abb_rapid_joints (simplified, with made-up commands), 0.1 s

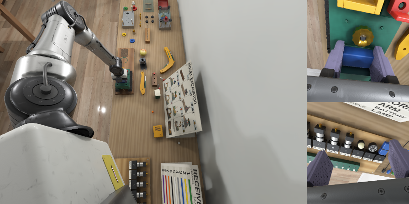R joints -58 2 0 142 0 -86 1, 60 -240 210, -2 -1 -100, 2 -100 1, 94. L joints 53 75 -125 85 78 -19 -94, 237 576 100, 0 0 -100, 89 -45 1, 44. Torso joints 613. Base. Head 61 69. Camera 187 49 936, 18 31 -93, 87 -49 0
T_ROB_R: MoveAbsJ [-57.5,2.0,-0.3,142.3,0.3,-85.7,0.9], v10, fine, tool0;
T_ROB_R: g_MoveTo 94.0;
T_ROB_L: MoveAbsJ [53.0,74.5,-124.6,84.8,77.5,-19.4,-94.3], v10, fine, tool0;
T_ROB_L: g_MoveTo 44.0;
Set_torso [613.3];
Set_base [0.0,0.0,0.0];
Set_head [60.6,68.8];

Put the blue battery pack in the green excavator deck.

T_ROB_L: g_MoveTo 54.0;
Set_head [60.5,68.8];
